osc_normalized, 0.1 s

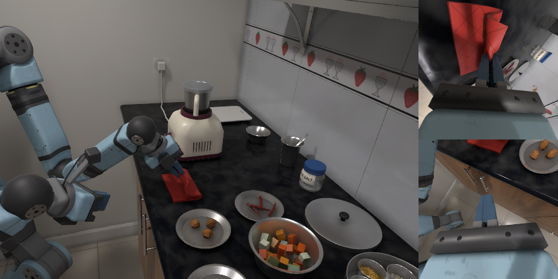R 571 89 111, 12 81 -57, 99 -14 0, 0. L 615 350 62, 41 42 -81, 56 58 59, 4. Camera 982 -308 558, -34 82 -46, 90 42 8

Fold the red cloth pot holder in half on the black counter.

[0.000, 0.000, 0.000, 0.000, 0.000, 0.000, 1.00, -0.019, -0.022, -0.052, 0.007, -0.008, 0.000, 0.90]
